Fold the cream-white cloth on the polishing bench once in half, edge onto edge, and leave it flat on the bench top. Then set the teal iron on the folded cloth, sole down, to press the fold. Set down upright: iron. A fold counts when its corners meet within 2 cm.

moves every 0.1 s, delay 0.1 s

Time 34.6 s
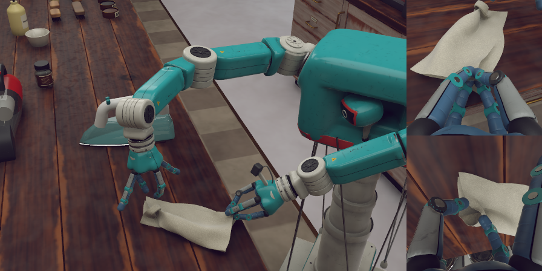C534 R466690467510599487569484429018t500484621i593500612m500515621r407500612e496642537 L516698457413549498463438570000t500505624i507500627m500494626r494500625e628639456

R499499499503519501500i503500497
R498499499503519501500r498500498
R498500499502518501500
R498501499502518501500
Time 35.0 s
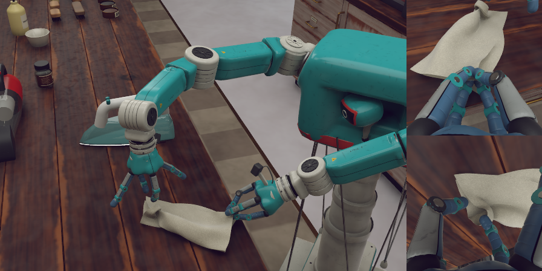C534 R465691466505599489546488412027t500479623i596500609m500520623r407500612e497641535 L516698457413549498463438570000t500505624i507500627m500494626r494500625e628639456

R498503499503518501500r498500498
R499504499503516501500
R499504500502512501500r498500498
R499503501501508500500r498500498
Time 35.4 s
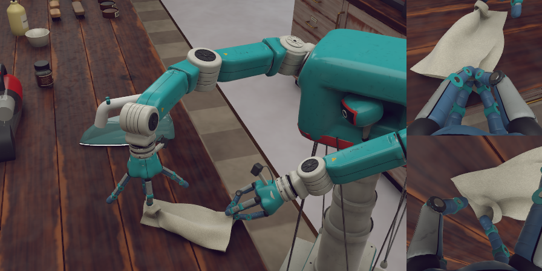C534 R464693465502600492523492403028t500479623i596500608m500520623r409500613e498642533 L516698457413549498463438570000t500505624i507500627m500494626r494500625e628639456

hold
hold
Rr496500497
hold
